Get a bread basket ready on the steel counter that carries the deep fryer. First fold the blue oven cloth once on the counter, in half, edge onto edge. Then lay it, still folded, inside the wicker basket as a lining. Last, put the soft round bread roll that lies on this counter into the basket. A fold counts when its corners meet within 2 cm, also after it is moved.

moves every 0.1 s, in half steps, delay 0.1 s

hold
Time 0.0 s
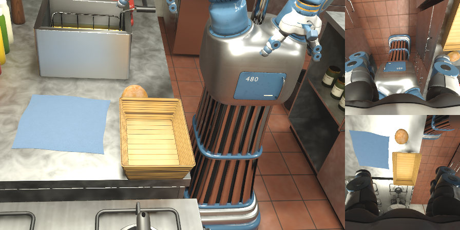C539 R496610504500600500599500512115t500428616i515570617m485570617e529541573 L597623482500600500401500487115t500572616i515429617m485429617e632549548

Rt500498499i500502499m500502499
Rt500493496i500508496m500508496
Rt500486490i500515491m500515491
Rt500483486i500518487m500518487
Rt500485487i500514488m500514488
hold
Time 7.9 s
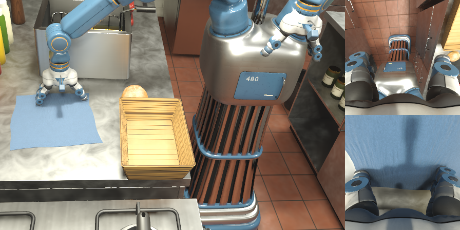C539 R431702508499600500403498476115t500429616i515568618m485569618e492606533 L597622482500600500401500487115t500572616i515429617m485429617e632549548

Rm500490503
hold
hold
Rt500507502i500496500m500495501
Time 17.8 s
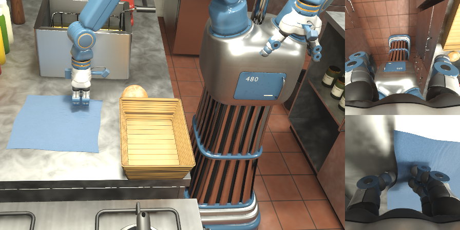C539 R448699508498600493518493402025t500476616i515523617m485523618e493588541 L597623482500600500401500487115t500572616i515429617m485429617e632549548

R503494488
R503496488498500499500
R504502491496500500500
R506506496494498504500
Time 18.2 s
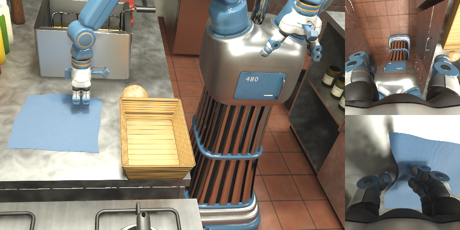C539 R449698505499600492519492402025t500476616i515523617m485523618e493588540 L597623482500600500401500487115t500572616i515429617m485429617e632549548

R507508499494498504500
R509508500494500504500
R512508499496504503500
R513506495499506502500
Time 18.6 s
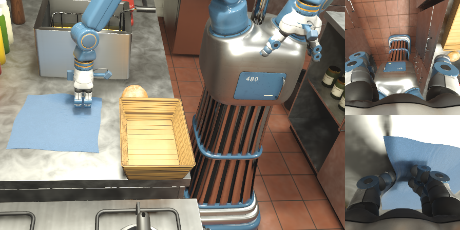C539 R450700505496599487519488403025t500476616i515523617m485523618e493587541 L597623482500600500401500487115t500572616i515429617m485429617e632549548

R514504493502508501500
R513500495503508499500
R507500499503506499500
R502500501
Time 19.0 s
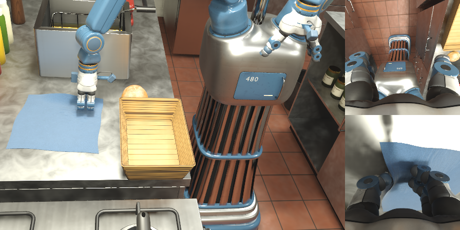C539 R453700504495599489514489402025t500476616i515523617m485523618e495586539 L597623482500600500401500487115t500572616i515429617m485429617e632549548

hold
hold
hold
R503500508504502497500i500499500
R508500517508504493500i500499500
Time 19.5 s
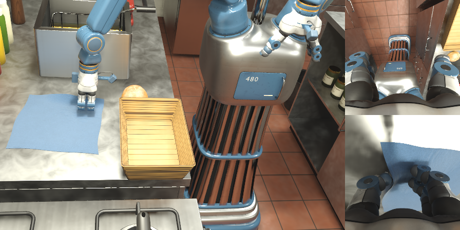C539 R453701504495599489513490401025t500476616i515523617m485523618e495586538 L597623482500600500401500487115t500572616i515429617m485429617e632549548

R509500519509506491500i501500500
R508502515508506493500i500499500
R510502507504506495500i499500500
R514500498500506500500i500499500m500499500
